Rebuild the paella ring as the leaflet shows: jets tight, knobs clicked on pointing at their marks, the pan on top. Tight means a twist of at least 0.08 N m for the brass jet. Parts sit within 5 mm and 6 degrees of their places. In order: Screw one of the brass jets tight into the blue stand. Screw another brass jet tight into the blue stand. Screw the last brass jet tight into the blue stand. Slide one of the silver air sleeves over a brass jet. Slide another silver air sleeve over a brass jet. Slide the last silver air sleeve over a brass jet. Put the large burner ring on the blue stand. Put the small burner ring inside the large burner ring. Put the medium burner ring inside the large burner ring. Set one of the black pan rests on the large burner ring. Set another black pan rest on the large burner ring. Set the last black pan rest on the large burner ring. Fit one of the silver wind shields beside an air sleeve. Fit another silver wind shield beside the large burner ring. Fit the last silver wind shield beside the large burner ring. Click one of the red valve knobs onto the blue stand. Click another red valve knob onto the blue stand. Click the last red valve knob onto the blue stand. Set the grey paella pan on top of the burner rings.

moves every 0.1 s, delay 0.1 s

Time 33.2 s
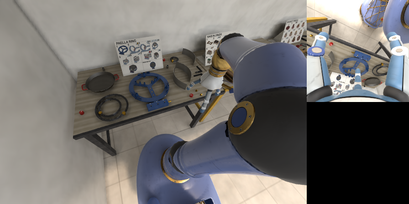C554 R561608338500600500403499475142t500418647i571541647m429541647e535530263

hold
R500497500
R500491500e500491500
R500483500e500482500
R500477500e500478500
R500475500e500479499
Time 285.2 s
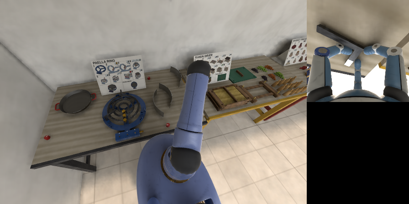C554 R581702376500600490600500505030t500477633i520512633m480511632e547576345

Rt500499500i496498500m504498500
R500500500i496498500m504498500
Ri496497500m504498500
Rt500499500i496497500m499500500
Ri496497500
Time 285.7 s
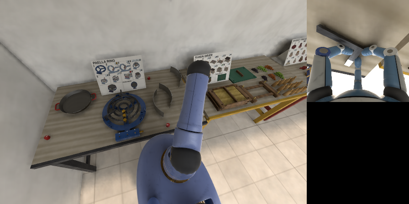C554 R581702376500600490600500505021t500478633i514509633m486509632e546576345

Ri495497500
Ri495497500
Rt500502499i499499499
Rt500505498i497497497m504498498
Rt500508496i494495494m508496495
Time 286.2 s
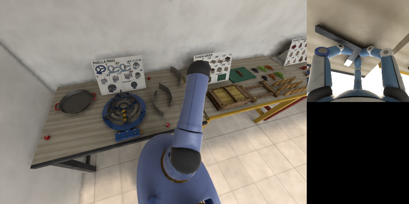C554 R581702376500600490600500505019t500477633i510507633m484509632e546576345

Rt500509496i492494493m510494494
Ri492493493m507496496
Rt500509496i494492495m504495498
hold
Rt500509495
Ri497491495m502495498
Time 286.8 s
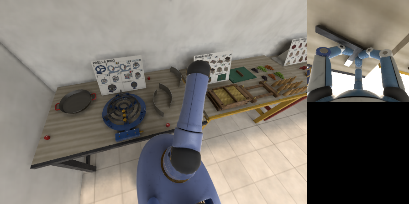C554 R581702376501600490600500505011t500479633i506507631m491507630e546576345

hold
R500497500
R499493500500498500500
R495487499498493499500
R491483499496487499500
R485481500494479499500i498490495m501495498
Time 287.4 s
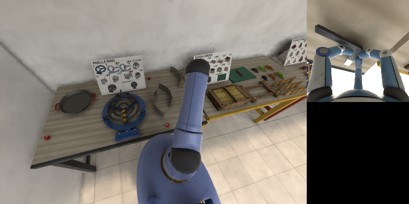C554 R579697375503599488599499516011t500479633i506507631m491507630e543572344

R481482499492470499500
R476484498491464498500
R473487498490462498500
R472488498489461498500
R473488497489461498500t500510494i499489496m500495498
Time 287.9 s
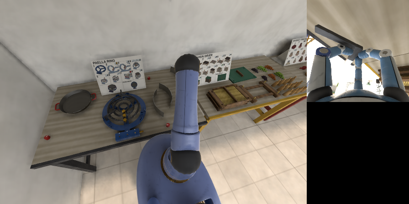C554 R568690374516596479573503569011t500479633i506507631m491507630e532568342

R473488498488461497500
R472489497487461497500
R472489498486461497500
R473489497485461496500t500509495i494493493m504496496
R473489497484461495500
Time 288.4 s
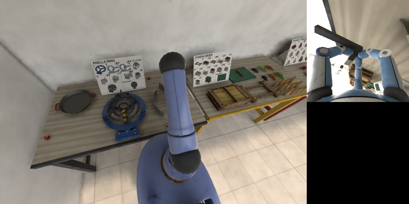C554 R553683371539589478506522597011t500479633i506507632m491507630e517564338

R473489497484462494500
R473490497483462493500
R473490495482462491500i496493495
R472489496481462490500
R472488496481463489500
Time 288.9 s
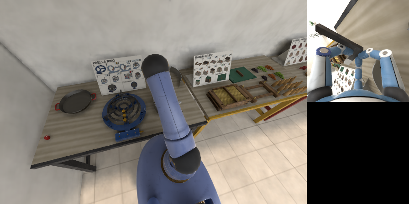C554 R540677369564576489447554565011t500480633i505507631m492507629e501562332

R473488496481464488500
R473489496480464486500
R474490496480465485500
R474489496481465484500
R474489495481465483500
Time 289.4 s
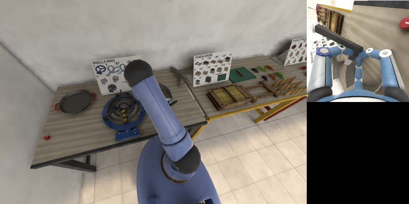C554 R524669368580557518444582489011t500480633i505508631m492508629e485562322

R474490495482466482500
R474491495483468480500
R473492494483469479500
R474494494484471479500i496492496m503494497
R475496495485472478500
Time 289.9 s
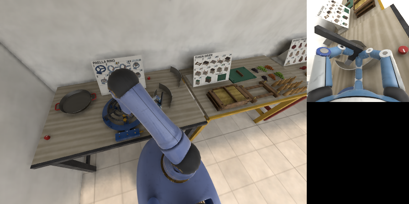C554 R511664367577540549493582443011t500480633i505508631m492508629e477563314

R475498497487474476500
R475501497489475476500
R475503496490476476500
R475504495491477475500
R475505496492478475500
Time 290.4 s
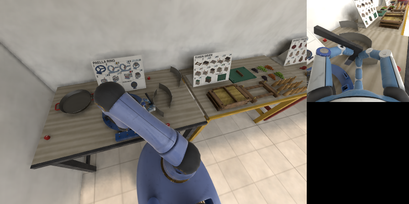C554 R494663366558521579562551441011t500480633i505507631m492508630e464571305

R476506497492478475500
R478508497492479477500i495493494m503495496
R480509497493482479500
R483511498494485483500
R487512499496488487500
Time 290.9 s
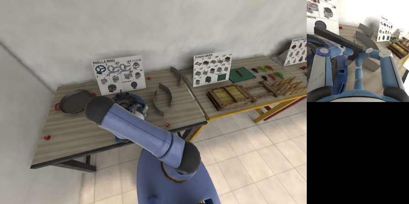C554 R482668365535513593592513463011t500480633i505507631m492508630e458578300

R492510499497492492500
R496506500498495496500
R498503500
hold
hold
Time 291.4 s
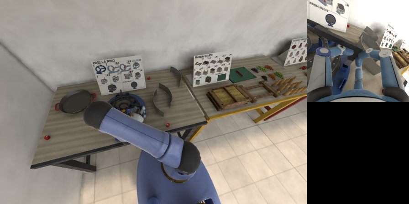C554 R478672365526513596596501473011t500480633i505507631m492508630e455583298

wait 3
R500502500500501500500
R500504500499503500500
R500505499499504500500
R500505499
R500505500
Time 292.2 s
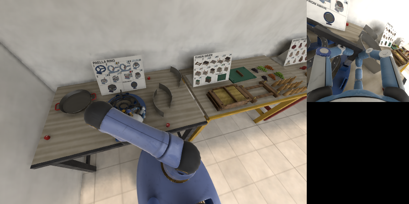C554 R478673365530514594595500470011t500480633i505507631m492508630e454584298

R500505500
R500505500
R500505500
R500505501
R500505500
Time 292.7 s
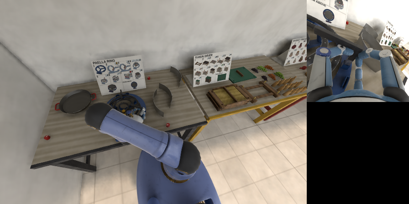C554 R478676365530514594595500469011t500480633i505507631m492508630e454587299

R500505500
R500505500
R500505500
R500505500
R500505500
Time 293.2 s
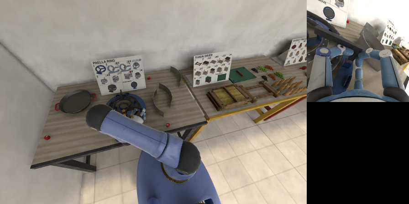C554 R478679365530514594595500469011t500480633i505507631m492508630e453590299

R500504500
R500502500
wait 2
Rt500506497i497495496m502497498
Rt500502499i499498499m501499499
Rt500499500i501500500m499500500
Rt500498500i501501500m498501500
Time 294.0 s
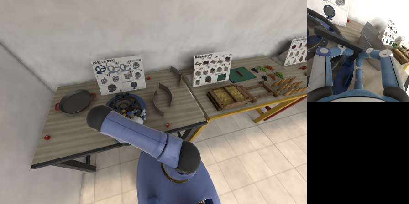C554 R478681365530514594595500469011t500479633i505508631m492508630e452592300

Rt500498500i502501500m498501500
Rt500498500i502501500m497502500
Rt500495500i507503500m494503501
Rt500496500i510503501m493502502
Ri510502501m494501502
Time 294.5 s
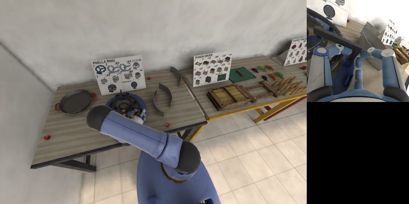C554 R478681365530514594595500469021t500475633i510510631m487510630e452592300

Rt500501500
Ri504500501m497500501
hold
hold
hold
R499499496
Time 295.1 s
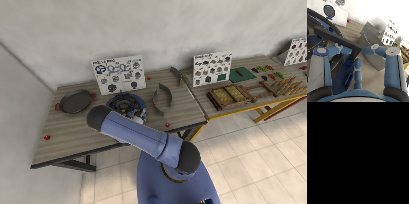C554 R478681365530514594595500469030t500475633i519511633m481511632e452592300

R497498493
R497492489t500501500
R500485489t500502500
R507478497t500503500
R513474508
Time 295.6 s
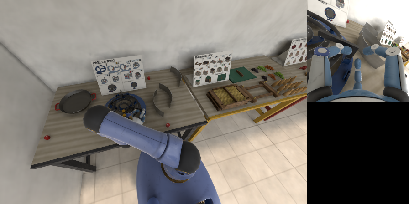C554 R478676360530514594595501470029t500476633i519511633m481511632e452588297

R520478517
R523484521
R518489518
R512493512
hold
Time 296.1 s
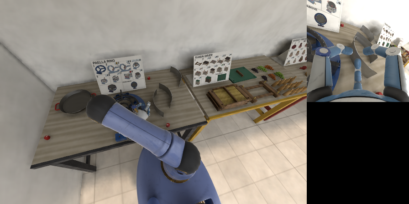C554 R488667369530514594595500469028t500478633i519511633m481511632e458578301

R501499501
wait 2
Rm500501501
Rt500493506i506504506m494504507
Rt500479513i522513515m478513515
Rt500458515i537521515m463521515
Rt500454508i543525507m457525507
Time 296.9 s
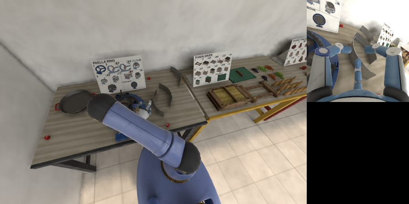C554 R489666370530514594595500469044t500470640i526515640m474515640e459578302

Rt500464501i529517501m471517501
Rt500480497i518510497m483510497
Rt500491498i507504498m493504498
hold
hold
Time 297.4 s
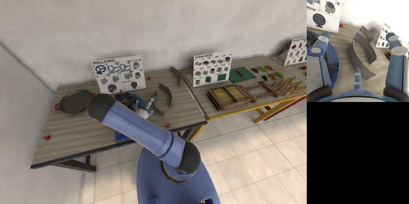C554 R489666370530514594595500469142t500418647i570541647m430541647e459578302

R502499503502505504500t500506500i498499500m502499500
R505497506505510510500t500513500i493496500m507496500
R509495510508516518500t500512500i490494500m510494500
R511493513511522524500t500509500i491494500m509494500
R513491515512525527500t500506500i491495500m509495500
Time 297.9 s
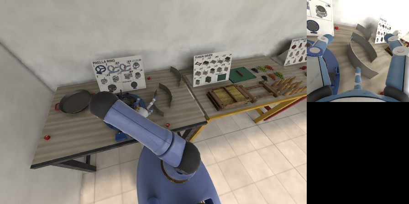C554 R491665372542513590588518457129t500429647i564537647m436537647e460577305

R513491516513526528500t500505500i491495500m509495500
R513493516513526528500t500504500i491495500m509495500
R514494515513526527500t500505500i491495500m509495500
R515495516514527527500t500507500i491495500m509495500
R515497516515528527500t500508500i490494500m509495500
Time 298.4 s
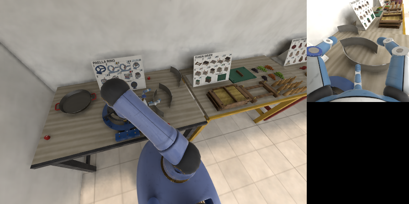C554 R501661381574526562530570435100t500439647i549528647m451528647e472570316

R515498516516529526500t500508500i490494500m510494500
R515500516517530526500t500508500i490494500m510494500
R515502517517530525500t500508500i489494500m510494500
R516503518517530525500t500508500i489494500m511494500
R517504518517531524500t500510500i489494500m511494500
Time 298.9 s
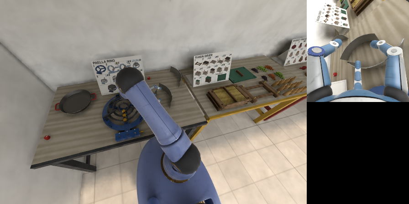C554 R509662387581549532465585461072t500450647i536520647m464521647e481568324

R517503517517531523500t500512499i495497499m507496499
R517503517517532522500t500513499i495497499m505497499
R518503516516532521500t500513500m504498500
R517504516515531520500t500501500i496497499m504497499
R517505515515532519500t500504498i490494497m510494497
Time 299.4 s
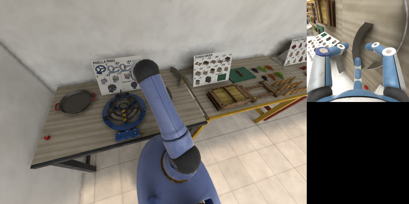C554 R518666397563577505425559529042t500470647i525514646m476514647e498566334

R518505515514533518500t500503500i499500501m500499500
R518505516513533517500t500506499i498499499m503498499
R518506516512533516500t500499501i504502502m496503502
R518506516510533516500t500499500i501500500m499501500
R519505515509533515500t500500501i503501501m497502501
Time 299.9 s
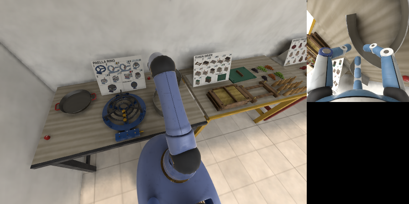C554 R526669404538593496445526579034t500473646i521512645m480512646e510568340

R519506514509533514500
R516507513508531514500
R514509512507528513500
R511511509506523510500
R509513507505517508500
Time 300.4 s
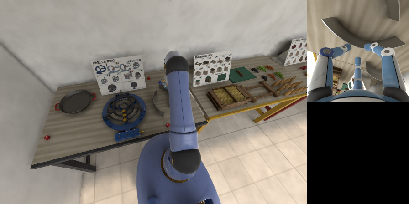C554 R534674413507600497503503600038t500473647i524513646m477513646e526572345

R505511505503511505500
R503507503502507503500
R501503500
hold
R500500500
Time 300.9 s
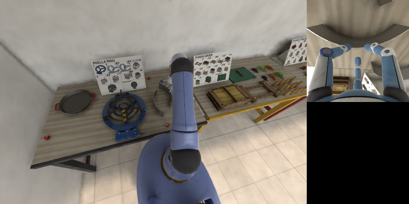C554 R536678415500600501518499598038t500473647i524513646m477513646e529573346

hold
R500501500
R500504500
R500509501
R500515501
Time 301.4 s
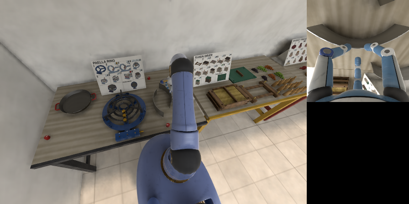C554 R536679415500600501518499598038t500473647i524513646m477513646e529574346

R500519501
R500517500
R500511500
R500505500
R500501500
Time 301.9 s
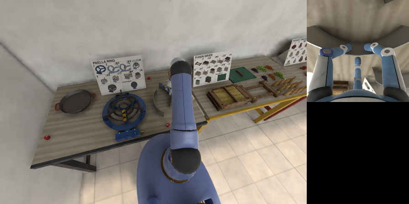C554 R536687416500600501518499598038t500473647i524513646m477513646e529579349

R500500500
Rt500503500i498499500m502499500
Rt500505500i496498500m504498500
R500500500499500500500t500505500
Rt500505500i496498500m504498500
Rt500505500i496498500m504497500
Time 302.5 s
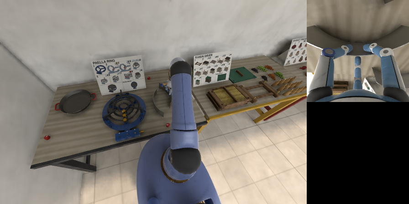C554 R536687416500600500518500598030t500478647i520511646m480512646e529579349

Rt500505500i496498500m504497500
Rt500505500i496498500m504497500
Rt500505500i496498500m504498500
Rt500505500i496498500m504498500
Rt500506500i496498500m504498500
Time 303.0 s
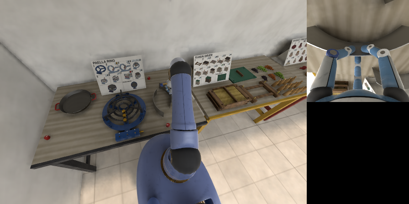C554 R536687416500600500518500598017t500484647i515509647m485508647e529580349

Rt500506500i496498500m504498500
Rt500506500i496498500m504497500
Rt500506499i496498500m505497500
Rt500505499i496497500m501500500
Ri495497500
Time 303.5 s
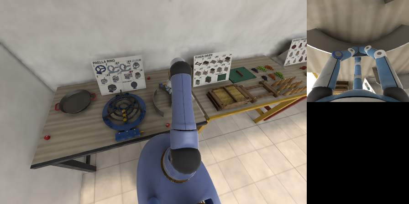C554 R536687416500600500518500598005t500492647i510506647m490506647e529580349

Ri495497500
Rt500506497i494497496m508495496
Rt500515491i483490487m520488487
Rt500523484i473485476m529482477
Rt500525482i471483474m531481473
R500499500t500519487i478487482m525485481
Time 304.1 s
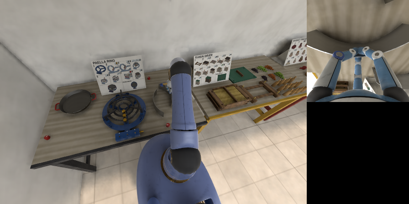C554 R536687416500600500518500598000t500495646i506504646m491506647e529580349

R500498500t500517490i480488485m522486484
R500493500
R500486499t500517489
R499477495500502500500
R498470489500505500500t500519488i478487483m524485482
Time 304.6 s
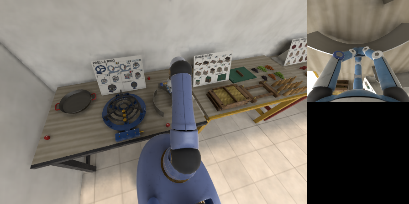C554 R536684415500600500518500598000t500495646i506503646m492506647e529578348

R495467481500509500500t500521486i476486480m526484479
R491469473500513500500t500523484i473485477m529482476
R485475464500517500500t500524483i472484475m530481474
R480480456499520500500
R476483454499522501500
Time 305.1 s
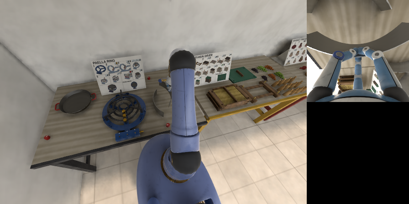C554 R532669403500600502538499593000t500495646i506503646m492506646e524560336

R473486455499522500500
R471489456499522500500
R469491456499523500500
R466494456498523500500
R463497457498522500500
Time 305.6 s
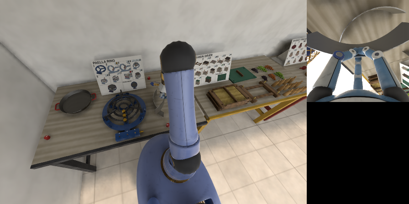C554 R517661379500600502572499569000t500495646i506503646m492506646e515544317

R460498459499522500500
R457499459499523501500
R457501462499523501500
R458502464499522500500
R457502467500522500500
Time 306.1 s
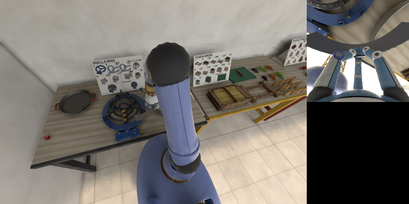C554 R492661355500600501596500528000t500495646i506503646m492506646e505538300

R455503469500523500500
R453505473499523500500
R453508476499522501500
R454510480500521501500
R456511483500519501500
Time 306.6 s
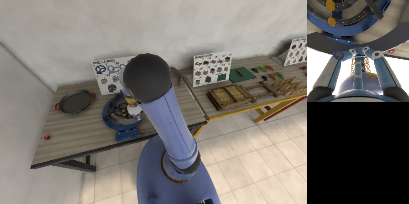C554 R470664340501600500599499490000t500495646i506503646m492506646e496539293

R463514488500516501500
R473515493500512501500
R482512497500508501500
R490507499500504500500
hold
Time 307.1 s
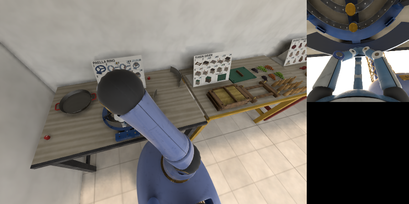C554 R452671334501600500593499463000t500495646i506503646m492506646e482546291

hold
R501500500500500501500
R500500500
hold
hold
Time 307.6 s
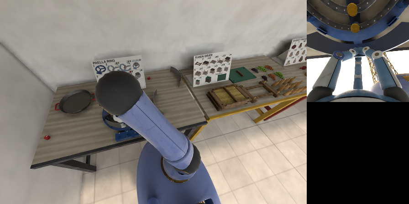C554 R451672334500600500592500462000t500495646i506503646m492506646e482547291

R499502501501500500500
R498506501502500501500
R498507501
R498506501501499501500
R499504501
